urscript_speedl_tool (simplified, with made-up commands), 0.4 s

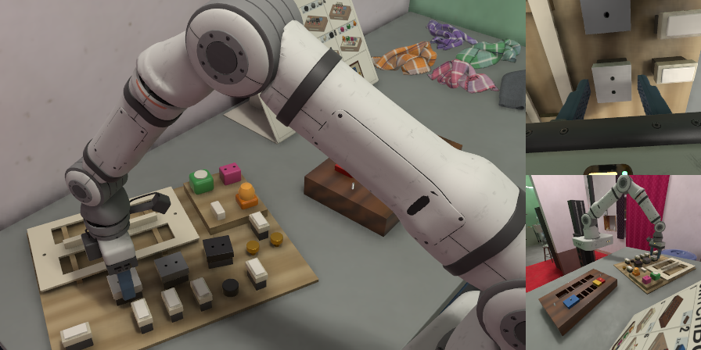R -248 738 646, 1 100 0, 44 0 -90, 59. Base. Camera 788, -1 62 78, 100 1 0

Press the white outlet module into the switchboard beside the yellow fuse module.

speedl(in_tool([0.001, 0.001, 0.009, 0.00, 0.00, 0.00]), a=5)
rq_move(181)
set_base([0.000, 0.000, 0.000])
